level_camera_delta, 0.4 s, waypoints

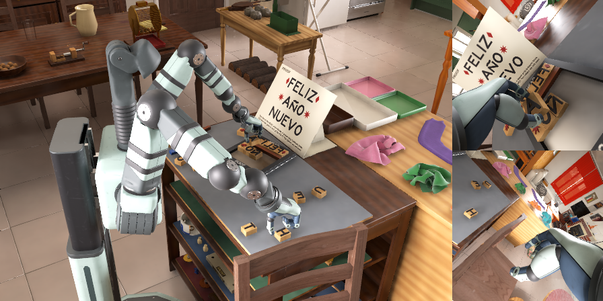R 145 831 900, 0 100 0, 93 0 38, 30, tips 12 10 105, 13 68 105, 6 36 62, -8 34 55. L 110 1014 1610, 0 100 0, -84 0 -55, 24, tips 12 -15 104, 13 -64 105, 5 -38 53, -9 -36 47. Base. Camera 1108, 0 55 83, 100 0 0

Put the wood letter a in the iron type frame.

R500500499500500500501t500500500i500501500m500500499r500500500 L541511453500478499485t500487498i501513498m500500500r500500501 B500500500
